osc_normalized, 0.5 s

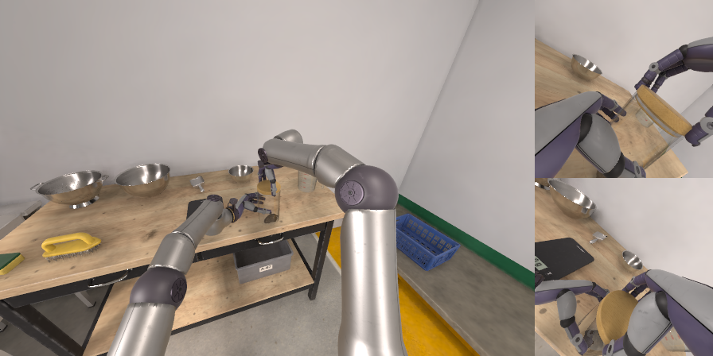R 594 -368 177, -1 -2 -100, 100 -9 -1, 92, tips 17 0 137, 28 107 138, 5 109 138, -16 102 134. L 599 -357 86, -30 -92 -27, -95 31 -1, 92, tips 17 0 137, 28 -109 138, 5 -108 138, -17 -104 134. Camera 48 -46 571, 75 -44 -49, -50 -86 0

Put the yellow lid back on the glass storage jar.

[-0.004, 0.004, 0.021, 0.000, 0.000, 0.000, -0.97, -0.002, -0.112, -0.005, 0.008, 0.073, -0.006, 0.000, 0.058, -0.001, -0.004, 0.056, 0.000, 0.011, 0.041, 0.005, 0.000, 0.000, 0.000, -0.94, -0.003, 0.097, -0.007, -0.005, -0.046, -0.010, 0.003, -0.058, -0.001, 0.002, -0.053, 0.000]
